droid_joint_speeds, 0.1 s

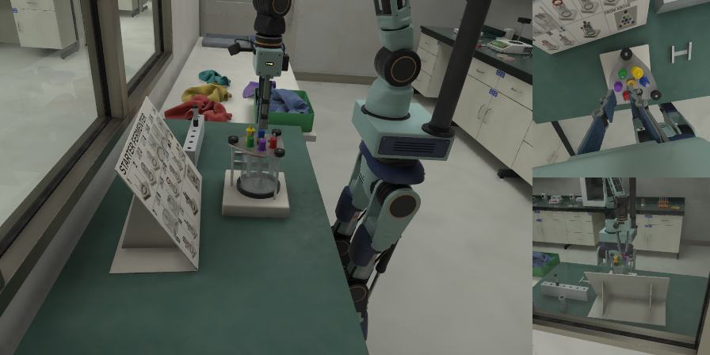R joints -2 17 27 111 -9 55 29, 421 184 266, 0 0 -100, 8 -100 0, 28. Torso joints 458. Base. Camera 478 1139 642, -7 -86 -50, -100 4 8

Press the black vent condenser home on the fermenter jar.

[0.36, 0.03, -0.17, -0.13, 0.05, 0.07, -0.46, 0.76, 0.000, 0.000, 0.000, 0.00]
